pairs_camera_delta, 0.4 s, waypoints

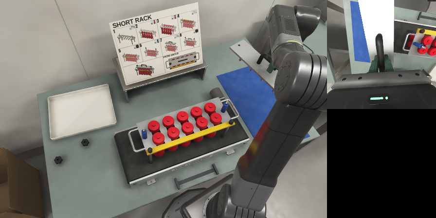R 419 -157 911, -2 50 87, -83 48 -29, 16. Base. Camera 1082, 1 -50 -87

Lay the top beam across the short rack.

position x=-107 y=+37 z=-32 rotation rx=+0.1 ry=-13.3 rz=-22.5 grip=-16 | base forward=+0 left=+0 turn_left=+0.0
